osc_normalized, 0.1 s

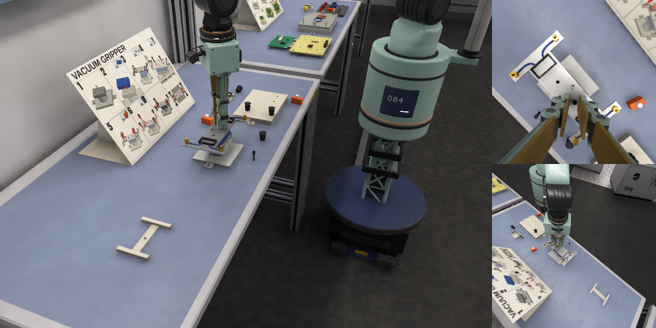R 716 -490 109, 0 0 -100, -74 -67 0, 17. Base. Camera 1628 -59 682, -75 -29 -59, -36 93 0

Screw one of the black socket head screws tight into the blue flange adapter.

[0.000, 0.000, 0.000, 0.000, 0.000, 0.000, 1.00, 0.000, 0.000, 0.000]
